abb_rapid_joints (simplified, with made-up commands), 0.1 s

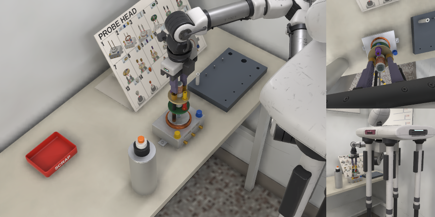R joints 60 106 -77 127 -70 90 63, 602 42 204, 0 0 -100, 10 -100 0, 32. Torso joints 686. Base. Camera -97 766 1258, 48 -45 -76, -70 -72 -1
MoveAbsJ [60.1,106.0,-77.0,127.2,-69.8,90.5,63.4], v10, fine, tool0;
g_MoveTo 31.8;
Set_torso [686.1];
Set_base [0.0,0.0,0.0];

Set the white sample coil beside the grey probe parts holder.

g_MoveTo 15.3;
